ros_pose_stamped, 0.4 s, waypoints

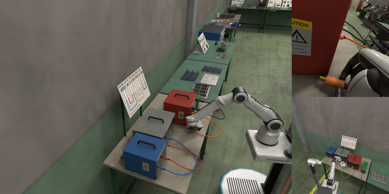R 648 -166 11, 22 -20 -95, -65 -76 1, 7, tips 24 45 154, 26 84 157, 9 62 93, -14 58 84, -30 58 75. Base. Camera 793 1402 1318, 15 -84 -52, -99 -16 -3
pose: {position: {x: 0.6482, y: -0.1659, z: 0.0110}, orientation: {x: 0.928, y: -0.339, z: 0.140, w: 0.059}}
gripper: {position: 0.0068}
thumb: {thumb_x: 0.0244, thumb_y: 0.0447, thumb_z: 0.1544}
index: {index_x: 0.0259, index_y: 0.0840, index_z: 0.1569}
middle: {middle_x: 0.0094, middle_y: 0.0616, middle_z: 0.0933}
ring: {ring_x: -0.0136, ring_y: 0.0578, ring_z: 0.0837}
little: {little_x: -0.0302, little_y: 0.0581, little_z: 0.0754}
base: {forward: 0.0000, left: 0.0000, turn_left: 0.000}

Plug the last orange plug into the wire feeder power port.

pose: {position: {x: 0.6473, y: -0.1656, z: 0.0441}, orientation: {x: 0.921, y: -0.338, z: 0.180, w: 0.076}}
gripper: {position: 0.0000}
thumb: {thumb_x: 0.0265, thumb_y: 0.0588, thumb_z: 0.1488}
index: {index_x: 0.0284, index_y: 0.0690, index_z: 0.1494}
middle: {middle_x: 0.0094, middle_y: 0.0633, middle_z: 0.0898}
ring: {ring_x: -0.0144, ring_y: 0.0595, ring_z: 0.0800}
little: {little_x: -0.0303, little_y: 0.0592, little_z: 0.0724}
